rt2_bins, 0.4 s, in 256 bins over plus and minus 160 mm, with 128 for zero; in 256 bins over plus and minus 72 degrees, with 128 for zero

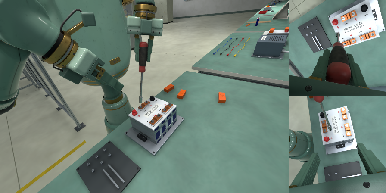R 375 -182 347, 0 56 -83, 100 0 0, 72. L 355 -19 358, -4 -27 -96, 63 74 -24, 29. Base. Camera 680 -335 504, -61 55 -57, 73 66 -15

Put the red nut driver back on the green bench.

0 134 137 149 129 128 128 102 136 128 129 115 142 146 209 128 128 128
